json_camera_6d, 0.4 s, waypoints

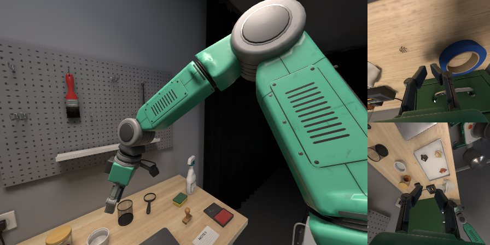R -200 229 375, -34 93 9, 9 13 -99, 30. L -688 609 16, -23 89 38, -76 8 -64, 11. Base. Head -45 7. Camera 659, 0 -99 -13
{"right": {"position": [-0.200, 0.229, 0.375], "rotation": [0.935, 0.331, 0.128, 0.089, 0.130, -0.987], "gripper": 0.030}, "left": {"position": [-0.688, 0.609, 0.016], "rotation": [0.605, 0.443, -0.661, -0.761, 0.079, -0.644], "gripper": 0.011}, "base": [0.000, 0.000, 0.000], "head": [-0.790, 0.130]}

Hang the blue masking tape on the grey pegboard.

{"right": {"position": [-0.201, 0.229, 0.374], "rotation": [0.935, 0.330, 0.128, 0.089, 0.131, -0.987], "gripper": 0.030}, "left": {"position": [-0.721, 0.601, 0.002], "rotation": [0.607, 0.436, -0.664, -0.761, 0.081, -0.643], "gripper": 0.054}, "base": [0.000, 0.000, 0.000], "head": [-0.790, 0.130]}
